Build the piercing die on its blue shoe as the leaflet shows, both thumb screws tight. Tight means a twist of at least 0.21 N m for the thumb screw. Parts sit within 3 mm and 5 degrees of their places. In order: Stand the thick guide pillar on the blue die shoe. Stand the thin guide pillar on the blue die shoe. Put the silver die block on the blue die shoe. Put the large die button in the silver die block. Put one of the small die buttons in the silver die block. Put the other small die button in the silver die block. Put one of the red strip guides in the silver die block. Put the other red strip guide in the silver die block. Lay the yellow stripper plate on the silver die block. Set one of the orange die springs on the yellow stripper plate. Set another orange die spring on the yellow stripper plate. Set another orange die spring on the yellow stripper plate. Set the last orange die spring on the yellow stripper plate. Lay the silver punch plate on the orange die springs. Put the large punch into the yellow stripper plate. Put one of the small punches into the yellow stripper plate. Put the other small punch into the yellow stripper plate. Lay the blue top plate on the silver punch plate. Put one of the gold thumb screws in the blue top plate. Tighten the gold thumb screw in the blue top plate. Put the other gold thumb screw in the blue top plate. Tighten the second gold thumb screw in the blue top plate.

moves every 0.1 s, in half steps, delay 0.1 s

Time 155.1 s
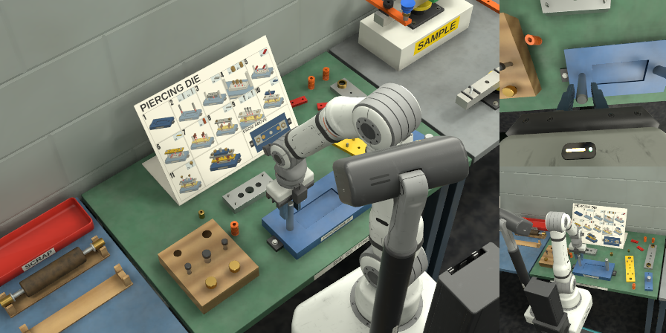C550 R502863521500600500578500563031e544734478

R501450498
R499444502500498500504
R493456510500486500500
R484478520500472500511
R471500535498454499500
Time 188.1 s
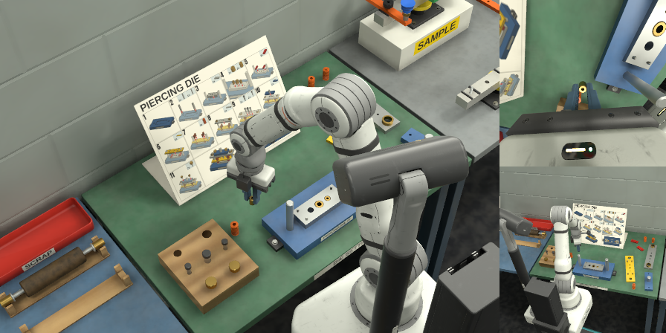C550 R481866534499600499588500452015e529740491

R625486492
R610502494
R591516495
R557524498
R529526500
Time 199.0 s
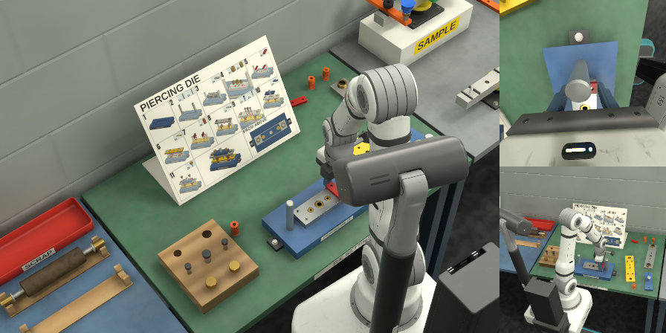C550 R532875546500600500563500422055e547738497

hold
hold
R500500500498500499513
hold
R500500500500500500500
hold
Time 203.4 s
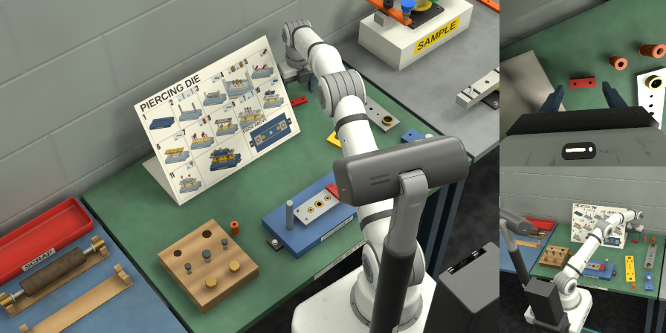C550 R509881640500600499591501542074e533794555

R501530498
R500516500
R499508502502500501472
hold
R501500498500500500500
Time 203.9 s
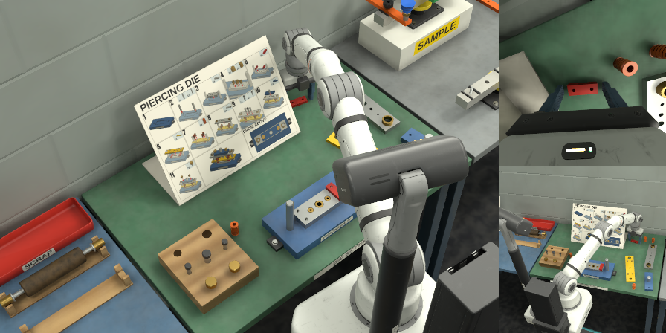C550 R509887640499600500591501542074e533797556

hold
hold
hold
hold
hold
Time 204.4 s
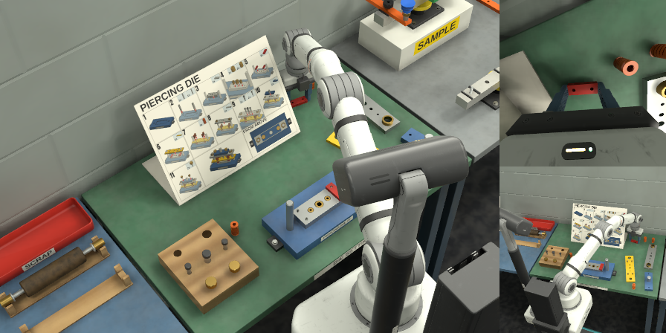C550 R509887640500600499591501542056e533797556

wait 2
R500482500
R505464497500496500500
R526452482500482500500
R546454463500464500500
R548464441500454500500
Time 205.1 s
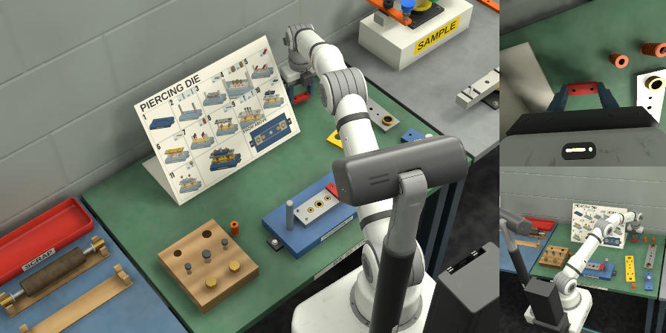C550 R512880638500600499587501550055e534792554

R537476421500448500500
R520484395498444499500
R508484377498440499500
R498482368501440498500
R492482369500442500500
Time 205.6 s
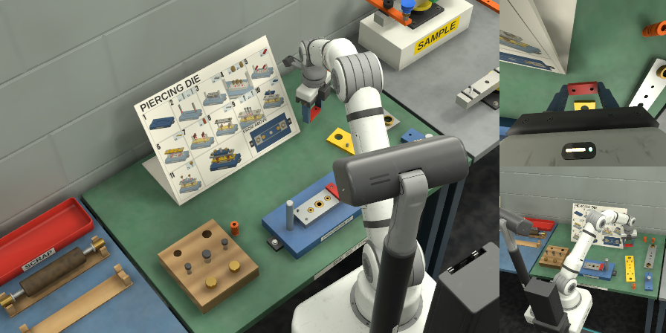C550 R519874613499600500552501586055e539767539

R488484368498444499500
R486486369498446499500
R484486368498446499500
R484486368498446499500
R481488370498446499500
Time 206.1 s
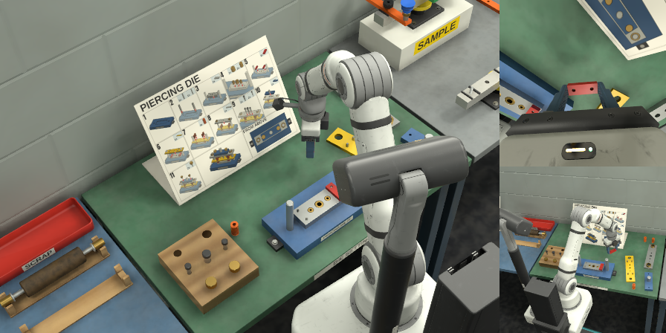C550 R516871578500600500503500600055e539749517

R481488370498448499500
R481490370498448499500
R481490370498448499500
R483494379498450499500
R485498394498456501500
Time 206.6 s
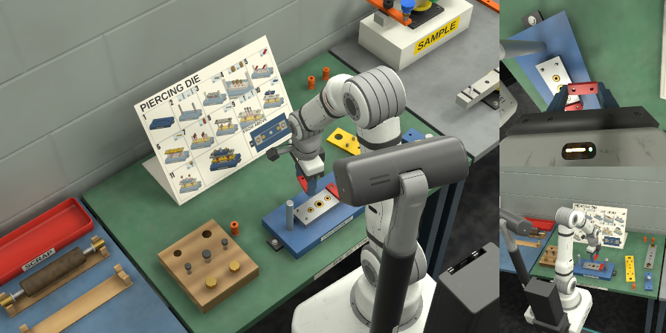C550 R512868543501600500457500590055e541738494

R489504422498468501500
R492506450498478499500
R493506475500488500500
R497506489
R499504496
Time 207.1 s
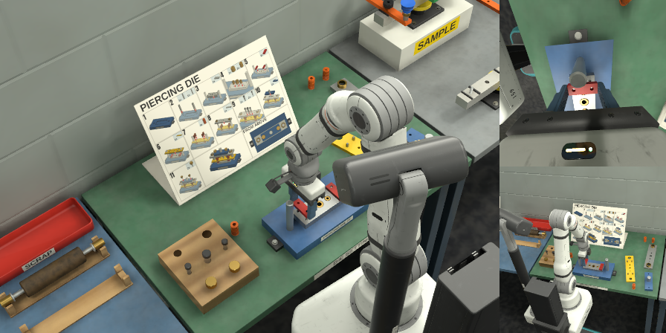C550 R510870528500600500437501578055e542735484

hold
hold
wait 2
R500508500
R500518500
R498522501
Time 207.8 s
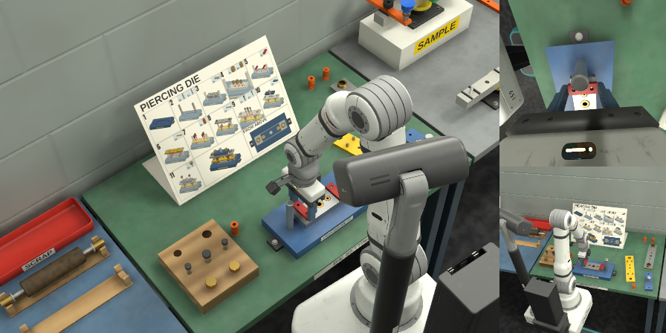C550 R510871527500600499438501578055e542736485

R500518500
R500512500
R500508500
R500504500
hold
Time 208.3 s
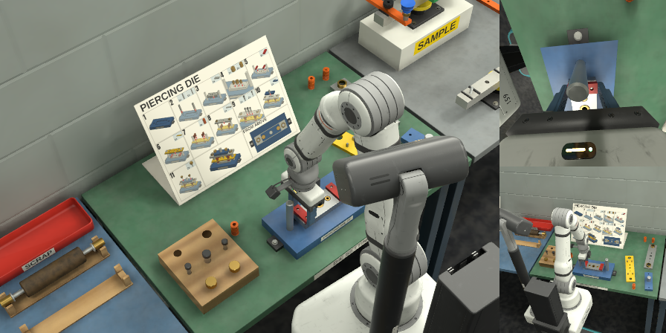C550 R510875528500600499438501578055e539737489

hold
hold
R500500500500500500513
hold
hold
hold
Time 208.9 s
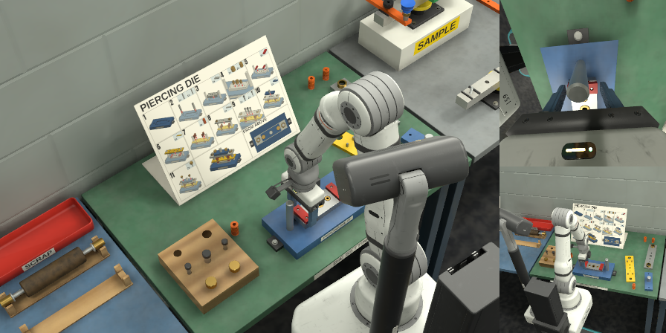C550 R510875528500600499438501578068e539737489

hold
hold
R500486500
R503472503500502500500
R515458519500512500500
R531452538500524500503
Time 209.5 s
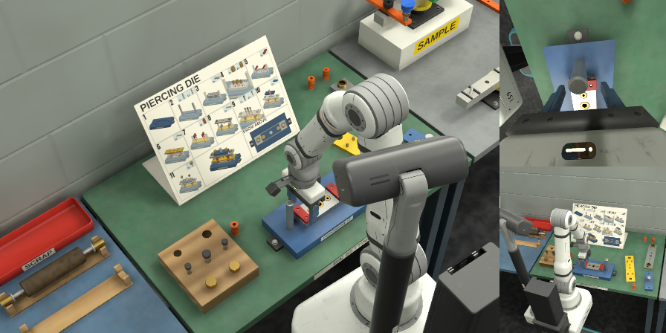C550 R510871528500600500439501579068e541736487

R547446561500538500500
R558442573500548500500
R564442581500552500500
R567444586501554498500
R569446586501556498500
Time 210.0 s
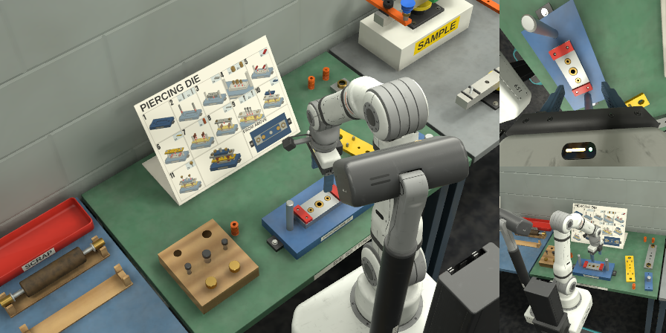C550 R525855548499600499478501598071e550734483

R569448586501556498500
R570452589501556498503
R572460591501558498500
R573478594500560500500
R572498591500558500500
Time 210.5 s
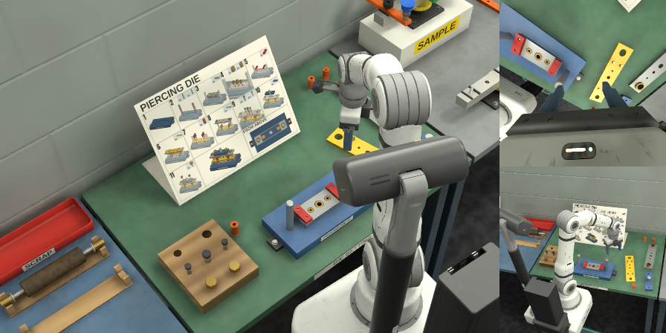C550 R542844569499600499525501597074e552736490

R566534583501552498500
R555566570501544498500
R536586548501532498500
R519588528502518499500
R507572512502508501500
